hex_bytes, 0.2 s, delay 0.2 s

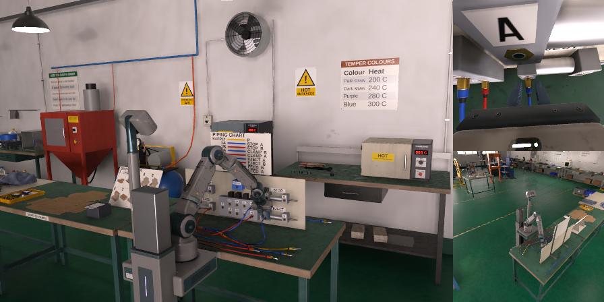R 209 737 2133, 25 86 44, 87 0 -49, 27. Base. Camera 1625, 0 16 99, 100 3 0

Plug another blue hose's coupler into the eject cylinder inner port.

800800800800800800BD9800800800
